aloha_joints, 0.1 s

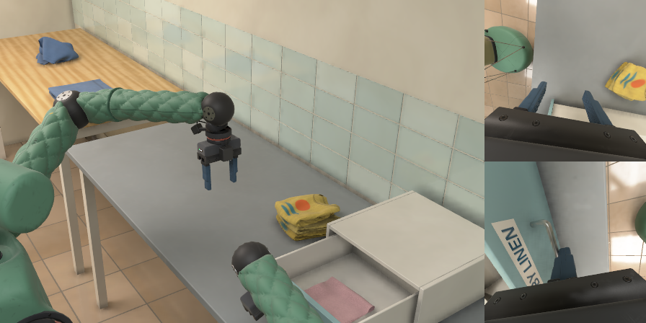R joints 96 60 -90 137 75 -87 -10, 604 -215 66, 37 -1 -93, -93 4 -37, 0. L joints 111 45 -89 109 110 -97 -26, 691 151 243, 0 -5 -100, 100 -4 0, 70. Torso joints 465. Base. Camera -100 -1030 1020, 53 72 -45, 81 -59 1
[1.933, 0.782, -1.552, 1.911, 1.920, -1.688, -0.450, 0.64, 1.684, 1.041, -1.572, 2.390, 1.301, -1.524, -0.176, 0.00, 0.465, 0.000, 0.000, 0.000]

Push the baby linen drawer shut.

[1.934, 0.782, -1.552, 1.910, 1.921, -1.689, -0.450, 0.64, 1.695, 1.028, -1.587, 2.354, 1.295, -1.513, -0.198, 0.00, 0.464, 0.000, 0.000, 0.000]
